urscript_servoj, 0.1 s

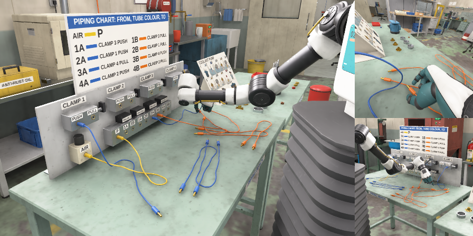R joints 28 29 55 -15 -106 157, 367 -614 56, 10 -46 -88, -98 -22 0, 16, tips 15 25 124, 15 68 125, 7 44 75, -10 40 66, -21 39 60. Torso joints 389. Base. Camera 486 638 528, 0 -92 -38, -100 0 1
servoj([0.4817, 0.5050, 0.9535, -0.2612, -1.8560, 2.7336])
rq_move(211)
set_thumb([0.015, 0.025, 0.124])
set_index([0.015, 0.068, 0.125])
set_middle([0.007, 0.044, 0.075])
set_ring([-0.010, 0.040, 0.066])
set_little([-0.021, 0.039, 0.060])
set_torso([0.389])
set_base([0.000, 0.000, 0.0000])

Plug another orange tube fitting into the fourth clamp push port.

servoj([0.4721, 0.5149, 0.9284, -0.2278, -1.8528, 2.7711])
set_index([0.015, 0.069, 0.125])
set_middle([0.006, 0.043, 0.074])
set_ring([-0.010, 0.040, 0.065])
set_little([-0.021, 0.039, 0.059])
set_base([0.000, 0.000, 0.0003])
